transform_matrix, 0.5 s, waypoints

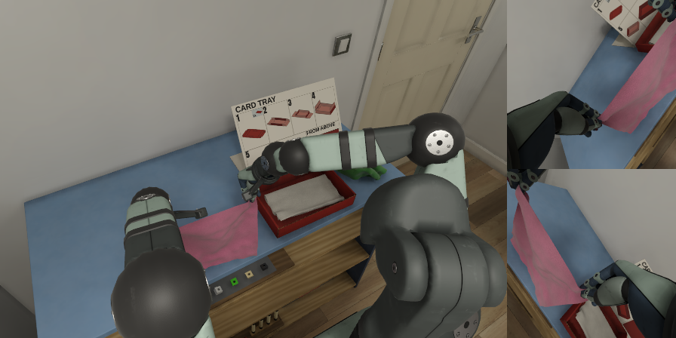R 495 -59 259, -11 -2 -99, 98 17 -11, 0, tips 12 37 104, 19 42 106, 2 42 105, -11 38 102. L 495 155 257, -12 1 -99, -99 11 12, 0, tips 13 -39 104, 21 -43 106, 3 -40 106, -11 -38 102. Base. Camera 8 190 911, 63 -33 -71, -46 -89 0
right matrix: -0.168 0.979 -0.113 0.495 0.986 0.168 -0.017 -0.059 0.002 -0.115 -0.993 0.259; gripper: 0.000; thumb: 0.012 0.037 0.104; index: 0.019 0.042 0.106; middle: 0.002 0.042 0.105; ring: -0.011 0.038 0.102
left matrix: -0.112 -0.987 -0.117 0.495 -0.994 0.112 0.012 0.155 0.002 0.118 -0.993 0.257; gripper: 0.000; thumb: 0.013 -0.039 0.104; index: 0.021 -0.043 0.106; middle: 0.003 -0.040 0.106; ring: -0.011 -0.038 0.102
base: 0.000 0.000 0.000

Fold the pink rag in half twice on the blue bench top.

right matrix: -0.171 0.973 -0.153 0.447 0.985 0.170 -0.022 -0.060 0.004 -0.155 -0.988 0.247; thumb: 0.015 0.057 0.095; index: 0.016 0.028 0.099; middle: 0.004 0.036 0.102; ring: -0.011 0.039 0.102
left matrix: -0.111 -0.987 -0.119 0.445 -0.994 0.111 0.008 0.155 0.005 0.119 -0.993 0.245; thumb: 0.015 -0.057 0.095; index: 0.016 -0.028 0.099; middle: 0.004 -0.034 0.102
base: 0.001 0.000 0.000
